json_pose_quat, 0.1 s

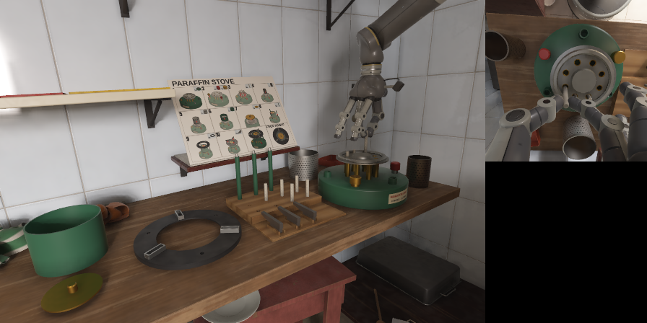R 732 -33 204, -1 2 -100, -35 94 3, 5, tips 0 -16 175, 30 94 176, 0 12 178, -30 98 175. Base. Camera -77 487 355, 96 -12 -25, -14 -99 -6
{"arm": {"position": [0.732, -0.033, 0.204], "rotation": [0.002, 0.178, -0.984, -0.013], "gripper": 0.005, "thumb": [0.000, -0.016, 0.175], "index": [0.030, 0.094, 0.176], "middle": [0.000, 0.012, 0.178], "ring": [-0.030, 0.098, 0.175]}, "base": [0.000, 0.000, 0.000]}

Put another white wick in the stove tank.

{"arm": {"position": [0.732, -0.033, 0.198], "rotation": [0.002, 0.178, -0.984, -0.014], "gripper": 0.000, "thumb": [0.000, -0.007, 0.172], "middle": [0.000, -0.002, 0.172], "ring": [-0.030, 0.098, 0.176]}}
